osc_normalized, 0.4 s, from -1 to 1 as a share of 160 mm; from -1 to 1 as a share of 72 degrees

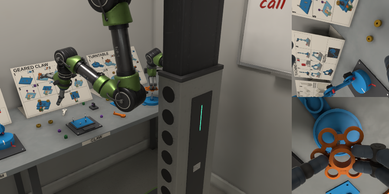R 406 -258 100, 1 0 -100, -86 52 -1, 29, tips 0 -24 130, 12 22 130, -12 23 130. L 464 341 232, 80 21 -56, -54 -14 -83, 126, tips 0 75 145, 12 -74 147, -12 -74 147. Base. Camera -733 751 692, 70 -59 -39, -65 -76 -1

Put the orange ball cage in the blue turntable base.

[0.011, -0.021, -0.011, 0.000, 0.000, 0.000, 0.77, 0.000, 0.000, 0.000, 0.000, 0.000, 0.000, 0.000, 0.000, 0.000, 0.000, 0.000, 0.000, 0.000, 0.000, 0.000, -1.00, 0.000, 0.000, 0.000, 0.000, 0.000, 0.000, 0.000, 0.000, 0.000, 0.000, 0.000, 0.000]
